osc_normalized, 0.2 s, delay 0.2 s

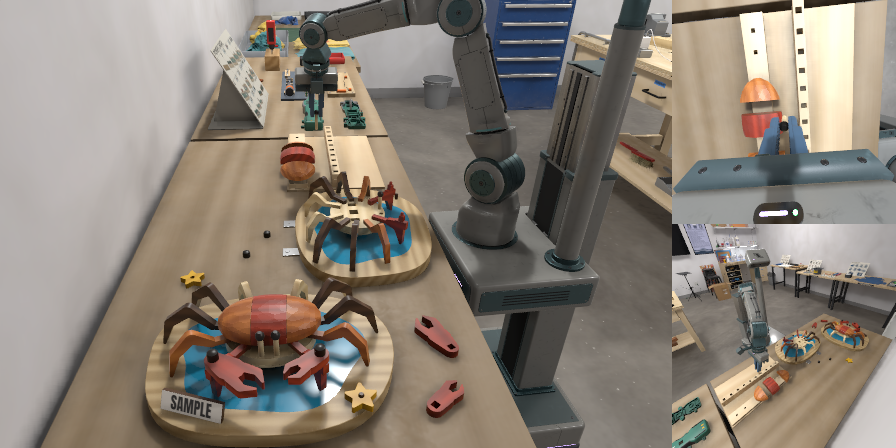R 462 -302 163, -1 -21 -98, -100 6 0, 12. Base. Camera 594 1050 593, -12 -86 -50, -99 14 0

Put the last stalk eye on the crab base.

[-0.064, 0.251, 0.009, 0.000, 0.000, 0.000, 1.00, 0.000, 0.000, 0.000]
